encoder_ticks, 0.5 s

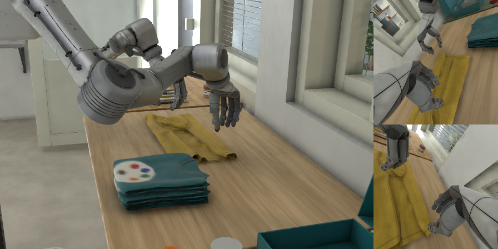R joints 26 44 -41 109 46 -60 8, 602 -202 102, -2 -2 -100, 73 68 -3, 34, tips 14 26 134, 25 76 136, 7 76 135, -11 76 131. L joints 26 16 -56 118 14 -89 35, 481 -27 120, -8 7 -99, -81 58 10, 35, tips 14 -25 134, 25 -76 135, 7 -76 135, -11 -77 132. Torso joints 826. Base. Camera 162 -1369 532, 26 91 -33, 96 -27 1
2344,2553,1582,3290,2567,1361,2138,34,14,26,134,25,76,136,7,76,135,-11,76,131,2338,2235,1414,3395,2204,1034,2444,35,14,-25,134,25,-76,135,7,-76,135,-11,-77,132,826,0,0,2048

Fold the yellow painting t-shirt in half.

2384,2594,1563,3214,2811,1443,1827,34,14,26,134,25,75,136,7,76,135,-11,76,131,2412,2201,1372,3307,2323,1146,2288,34,14,-25,134,25,-76,135,7,-76,135,-11,-77,132,826,0,0,2048
